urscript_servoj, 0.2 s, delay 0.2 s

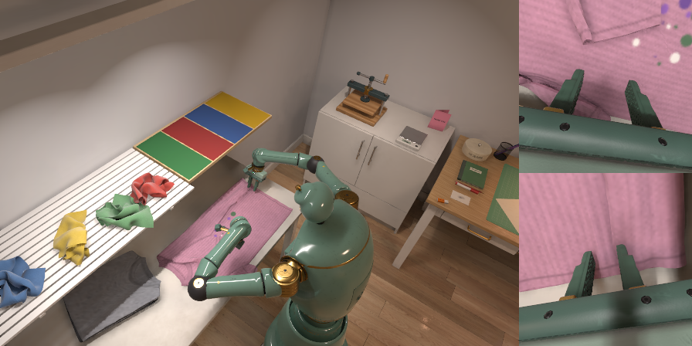R joints 94 39 -82 70 124 -97 -33, 630 -240 816, 0 26 -97, 100 3 0, 30. L joints 96 48 -78 135 116 -122 134, 439 178 880, 25 3 -97, 13 -99 0, 55. Torso joints 199. Base. Camera -153 901 2302, 39 -60 -70, -79 -61 8
servoj([1.6403, 0.6830, -1.4280, 1.2283, 2.1668, -1.6945, -0.5745]) # right
rq_move(186) # right
servoj([1.6679, 0.8392, -1.3696, 2.3644, 2.0188, -2.1256, 2.3372]) # left
rq_move(128) # left
set_torso([0.199])
set_base([0.000, 0.000, 0.0000])

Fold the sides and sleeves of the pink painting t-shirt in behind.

servoj([1.6551, 0.7204, -1.4300, 1.2999, 2.1810, -1.7078, -0.5304]) # right
rq_move(180) # right
